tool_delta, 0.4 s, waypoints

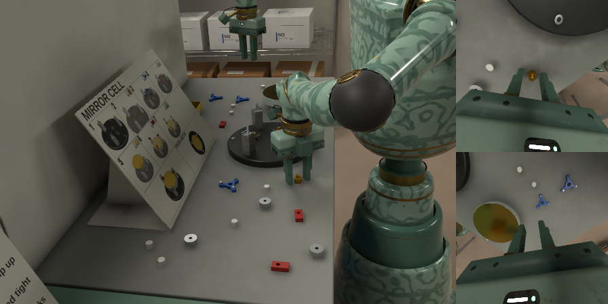R 32 431 1424, 0 100 0, -75 0 66, 27. L 117 572 914, 0 100 0, 95 0 32, 34. Base. Camera 587, -4 48 88, 100 8 0

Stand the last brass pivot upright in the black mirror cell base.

R500499500500500500500 L500501501500500500466
